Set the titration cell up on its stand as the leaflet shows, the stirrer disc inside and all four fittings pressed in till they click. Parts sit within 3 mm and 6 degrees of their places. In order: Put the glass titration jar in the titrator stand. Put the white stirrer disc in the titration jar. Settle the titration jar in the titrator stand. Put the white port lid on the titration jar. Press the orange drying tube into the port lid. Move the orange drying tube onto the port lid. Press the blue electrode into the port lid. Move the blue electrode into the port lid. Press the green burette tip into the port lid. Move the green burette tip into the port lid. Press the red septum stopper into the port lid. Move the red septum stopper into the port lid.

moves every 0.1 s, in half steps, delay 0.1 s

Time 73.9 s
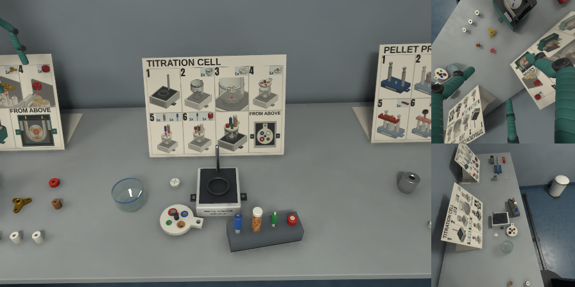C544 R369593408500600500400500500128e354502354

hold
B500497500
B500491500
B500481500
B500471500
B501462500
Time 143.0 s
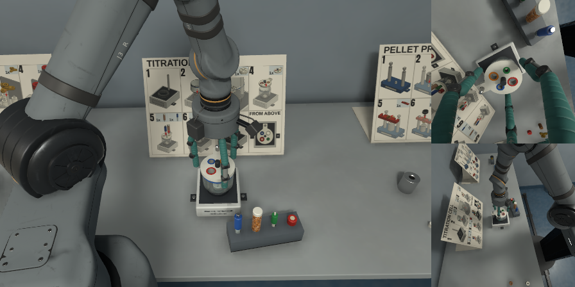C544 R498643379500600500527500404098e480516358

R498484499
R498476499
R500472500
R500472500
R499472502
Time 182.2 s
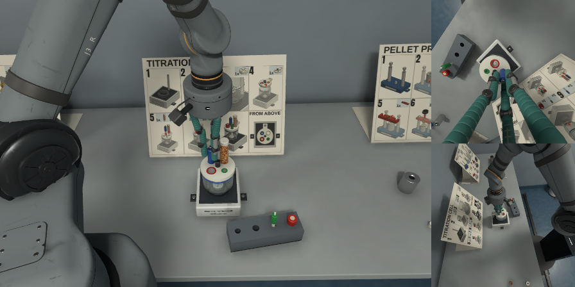C544 R494633383500600500400500500016e471512355

R501496498
hold
hold
R500498500
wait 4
R500500500
R500502500
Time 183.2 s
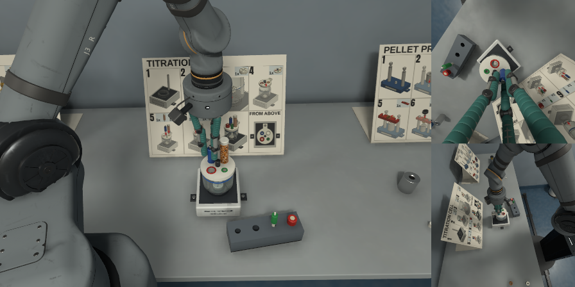C544 R494632382500600500400500500016e471512355

R500504500
hold
R500502500
hold
R500504500
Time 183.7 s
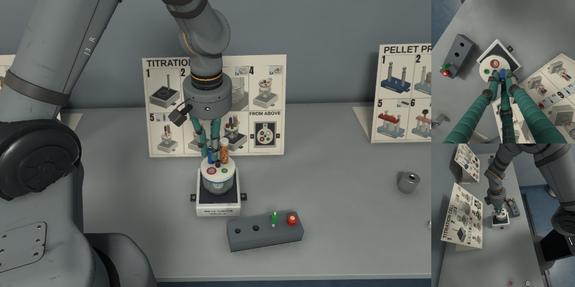C544 R494633383500600500400500500016e471512355

hold
hold
R500504500500500500514
R500504500500500500508
hold
R500500500
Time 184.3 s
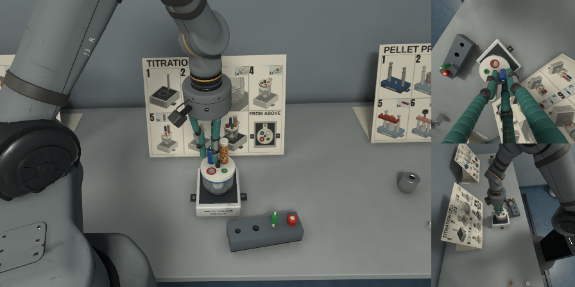C544 R494633383500600500400500500024e471512355

hold
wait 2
R500496500
R501490498
R499482498
R499474498
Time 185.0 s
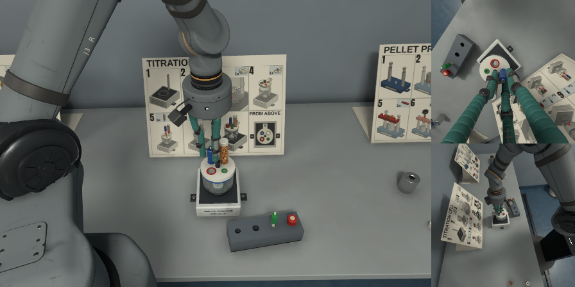C544 R494632382500600500400500500024e470512355

R498466499
R500462500
R500462500
R499464502
R499466502
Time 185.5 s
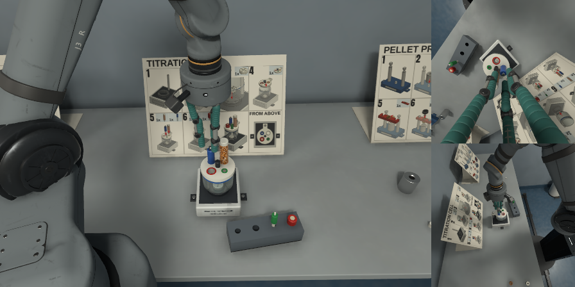C544 R493623382500600500400500500024e467507350

R502470501
R502480501
R500490500
R500496500
hold
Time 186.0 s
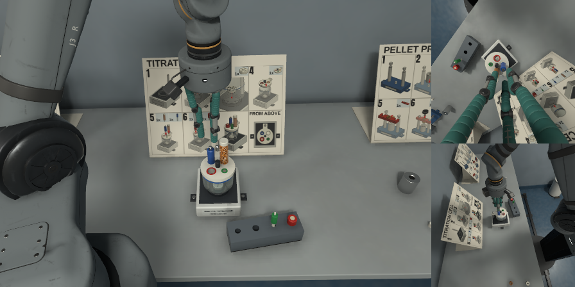C544 R493616382500600500400500500024e465504348

hold
R505500495499502502500
R511500491
R522502481500504500500
R529502469500506500500
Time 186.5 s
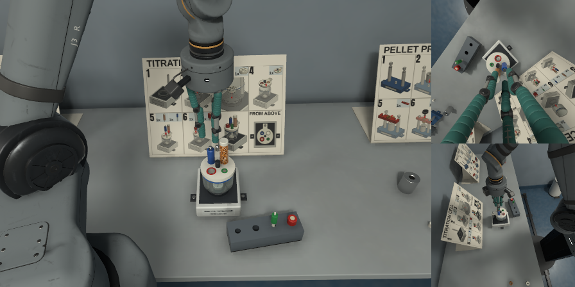C544 R495616381500600500400500501024e466504347

R537498462500506500500
R546496461500506500500
R546500459500508500500
R545504456500508500500e521504483
R542512460500508500500
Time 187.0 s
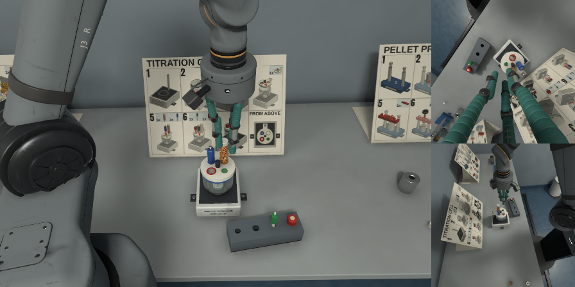C544 R505616372499600500400499507024e472503343

R539520463499508498500
R543526464499508498500
R543528464500508500500
R541528463500508500500
R539528465498508499500
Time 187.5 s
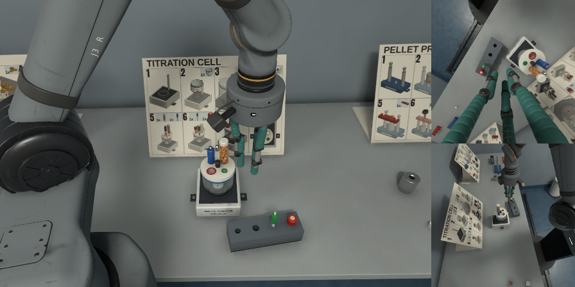C544 R516622361499600500401499514024e481506340

R539528465498510499500
R538530467501508498500
R535536472501506498500
R525544476500504500500
R519550482
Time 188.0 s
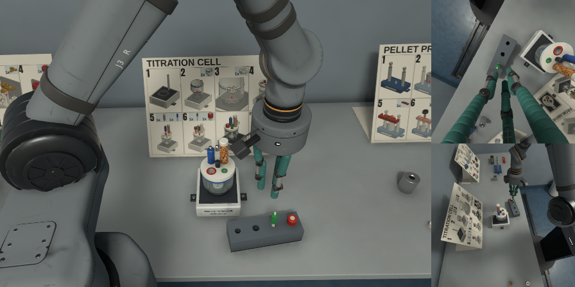C544 R527630352500600500402500521024e493511338

R511552489
R505542495
R502532499
R502526501
R501526502
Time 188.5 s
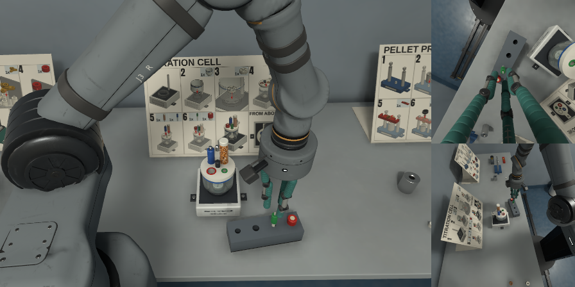C544 R530642349499600500403499522024e501519338

R501524502
R500524500
R500522500
R500520500
R500514500
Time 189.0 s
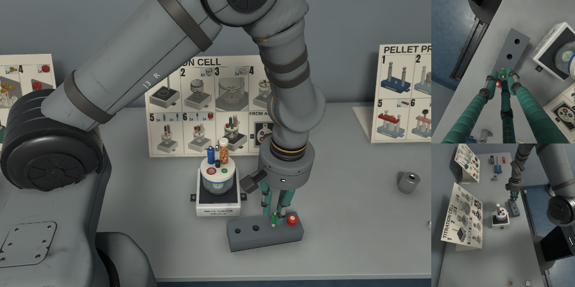C544 R530649350500600500403500522024e504523340

R500508500
R502504501
hold
R500500500
hold
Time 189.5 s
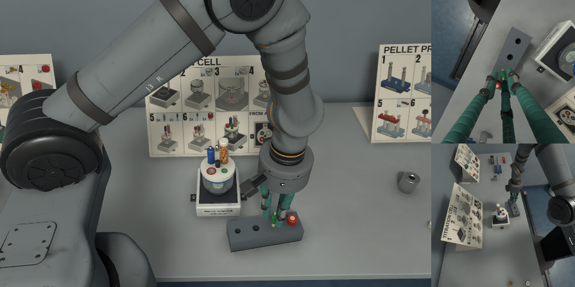C544 R530652350500600500403500522024e506525340

hold
R500500500500500500482
hold
hold
hold
hold
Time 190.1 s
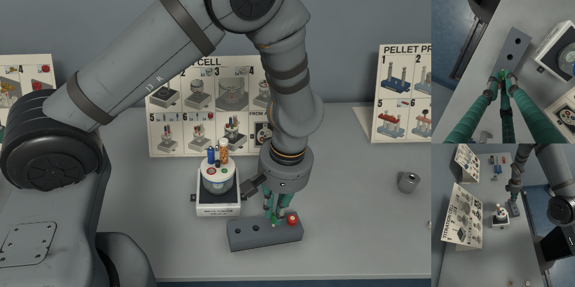C544 R530652350500600500403500522014e505525340

hold
hold
hold
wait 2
R500496500
R500494500
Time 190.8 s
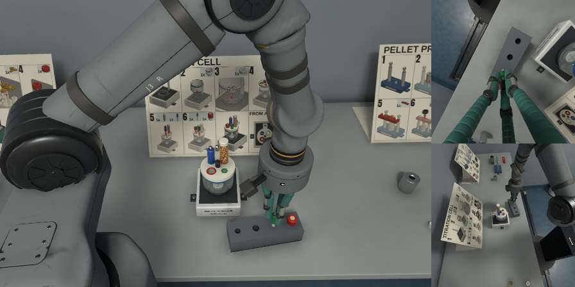C544 R530651350500600500403500522013e505525340

R500490500
R500486500
R500482500
R499480498
R499478498
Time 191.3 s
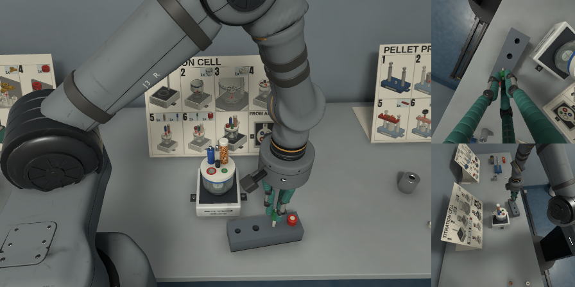C544 R530648350500600500403500522013e504523340

R500478500
R500478500
R500478500
R500478500
R498478499
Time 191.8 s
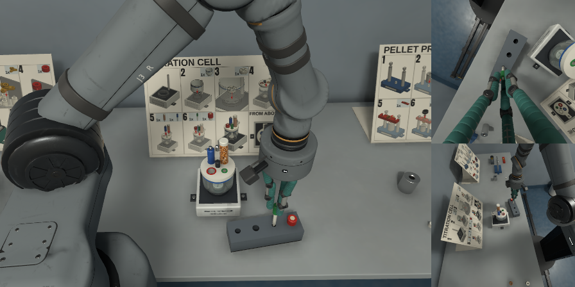C544 R530642349500600500403500522013e501518338

R498474499
R498468501
R495458505
R492448506
R492442506
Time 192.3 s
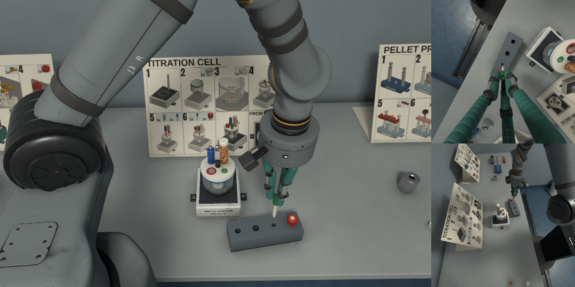C544 R529632350500600500403500522013e497513337

R492444508
R486452515
R477462523
R468472533
R461476537
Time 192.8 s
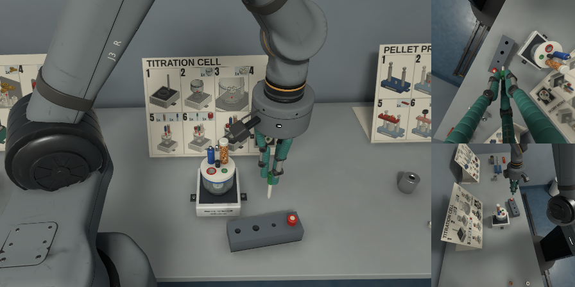C544 R525619354500600500403500522013e487505336

R457478538
R455478537
R455480537
R456482540
R454490541
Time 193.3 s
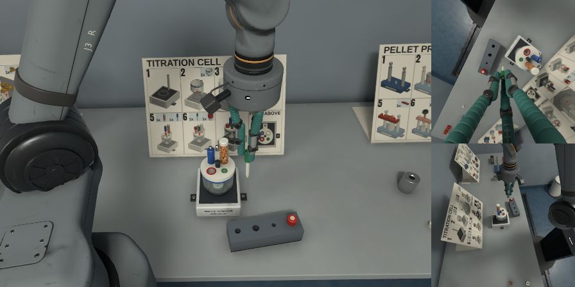C544 R513613364500600500403500522013e476502339

R454500541
R457504538
R464506532
R478512519
R492518506
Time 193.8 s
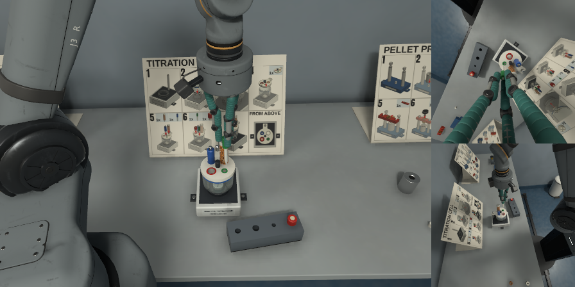C544 R502613374500600500403500522013e469502343

R500518500
R500516500
R500510500
R501506498
hold
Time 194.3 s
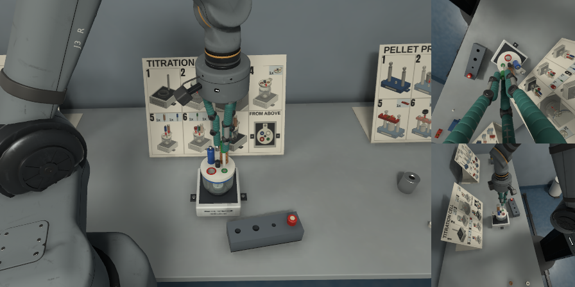C544 R501617375500600500403500522013e470504345

hold
hold
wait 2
R499502502
hold
R500506500
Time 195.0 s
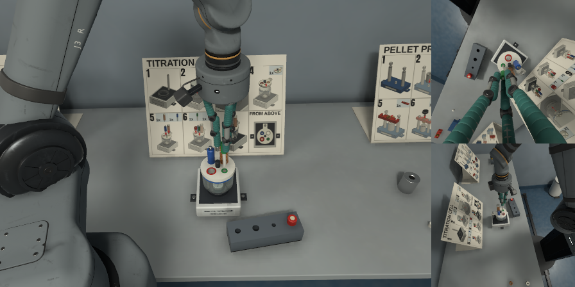C544 R501618375500600500403500522013e470504345

R500508500
R500510500
R500510500
R498508499
R498506499
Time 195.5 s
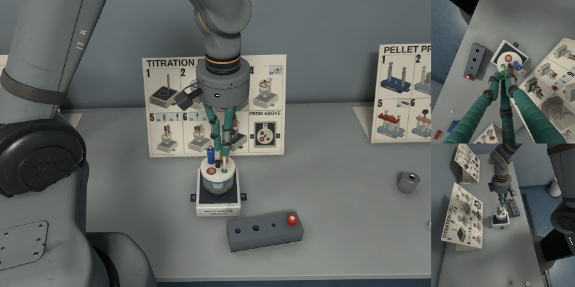C544 R501620375500600500403500522013e471505346

hold
R500502500
hold
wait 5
R500502500
R502504501
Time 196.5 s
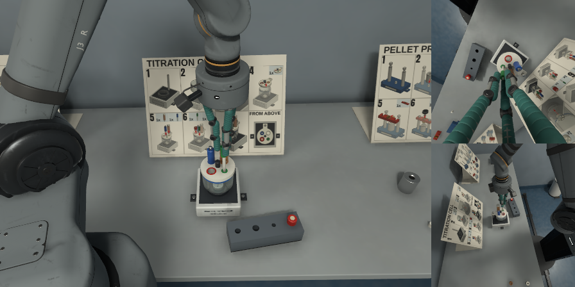C544 R501621375500600500403500522013e471505346

R502506499
R501506498
R500506500
R500506500
R500506500
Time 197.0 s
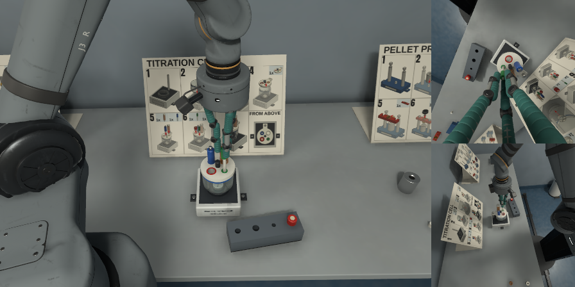C544 R501622375500600500403500522013e472506347

R500504500
R500502500
R500502500
hold
hold
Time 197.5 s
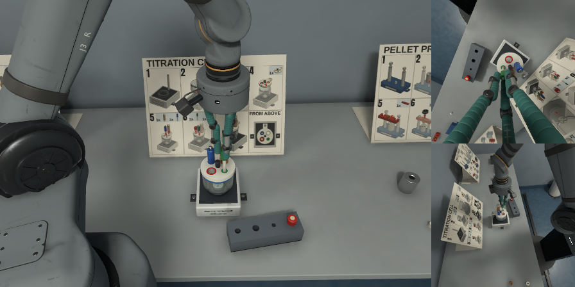C544 R501623374500600500403500522013e472506347

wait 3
R500504500
R500508500
R500510500
R500512500
R500514500
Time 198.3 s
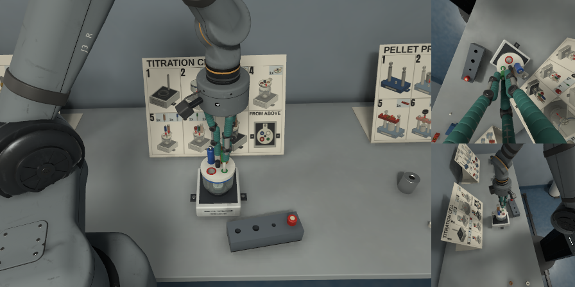C544 R501625374500600500403500522013e473507348

R500516500
R500516500
R500514500
R500514500
R500516500
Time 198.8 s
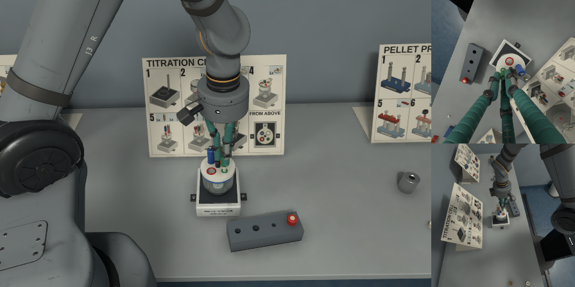C544 R501629374500600500403500522013e475509349

R500516500
R500514500
R502510501
R502506501
R500504500
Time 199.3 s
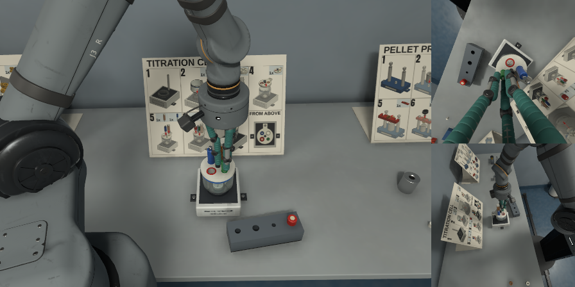C544 R502633375500600500403500522013e476511351

hold
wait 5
R500502500
hold
R500504500
R500506500
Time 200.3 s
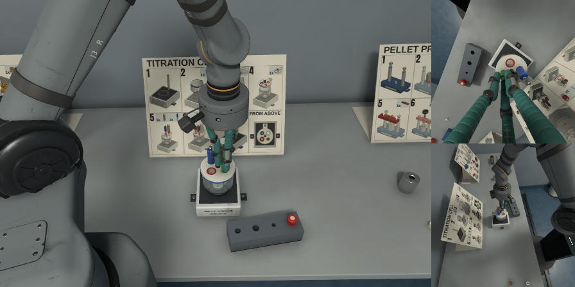C544 R502634375500600500403500522013e477512351

R500506500
R500506500
R500508500
R500510500
R500512500
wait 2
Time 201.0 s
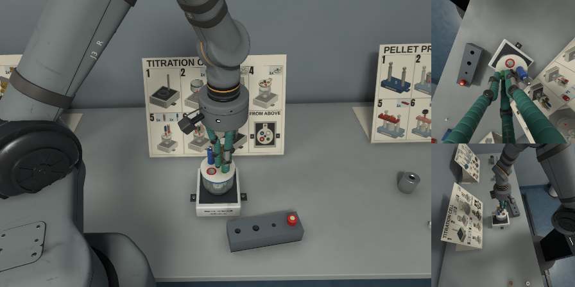C544 R502634374500600500403500522013e477512351

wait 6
R500510500
R500508500
R500506500
R500502500
R500500500
R500498500
R500494500
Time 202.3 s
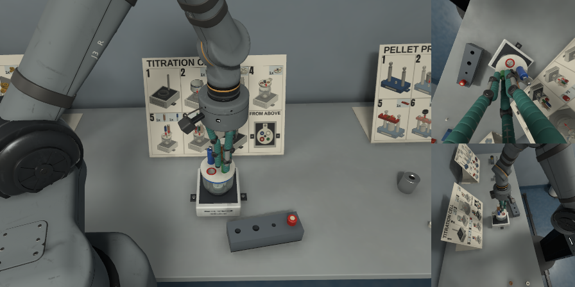C544 R502634375500600500403500522013e477512351

hold
R500496500
hold
hold
R500498500
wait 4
R498500499
R498502501
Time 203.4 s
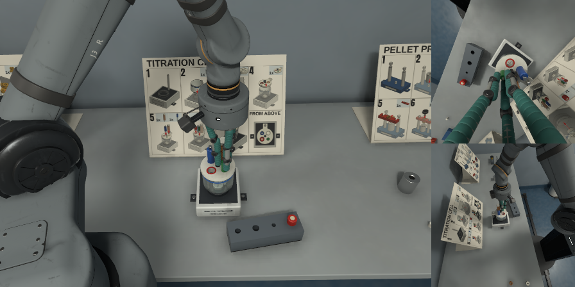C544 R502633375500600500403500522013e477512351

hold
R500502500
hold
hold
R500500500
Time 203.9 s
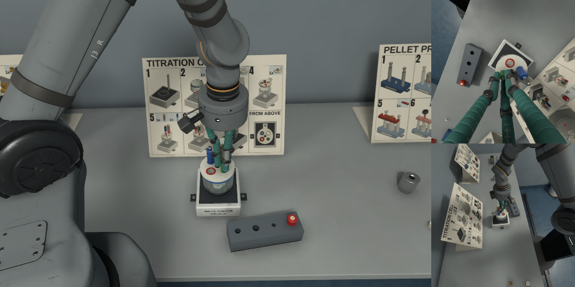C544 R501634375500600500403500522013e477512351

hold
hold
R500500500500500500514
R500500500500500500506
hold
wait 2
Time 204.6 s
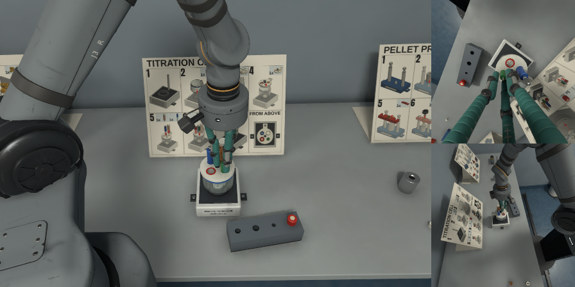C544 R501634375500600500403500522019e477512351

hold
R500496500
R500488500
R500476500
R501466498
R502456499
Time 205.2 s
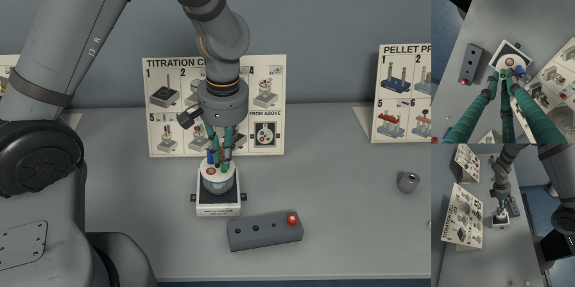C544 R501630375500600500403500522019e476510350

R502452499500500500517
R507462496500496500500
R513478491500488500500
R525500486500478500500
R534516480500470500500e526512497
